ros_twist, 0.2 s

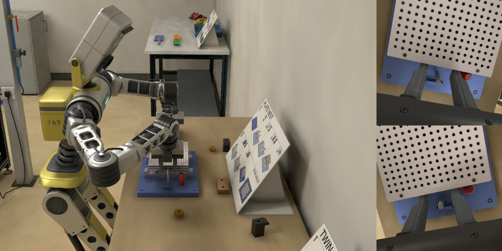R 353 -194 90, 1 32 -95, 100 -1 0, 36. L 354 30 89, 0 -32 -95, -100 0 0, 36. Base. Camera 392 -1592 869, 2 92 -40, 100 -2 1

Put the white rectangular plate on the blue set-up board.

right_twist: {linear: {x: -0.001, y: 0.001, z: -0.003}, angular: {x: 0.00, y: 0.00, z: 0.00}}
right_gripper: {position: 0.035}
left_twist: {linear: {x: -0.001, y: 0.002, z: -0.004}, angular: {x: 0.00, y: 0.00, z: 0.00}}
left_gripper: {position: 0.036}
cmd_vel: {linear: {x: 0.000, y: 0.000}, angular: {z: 0.00}}
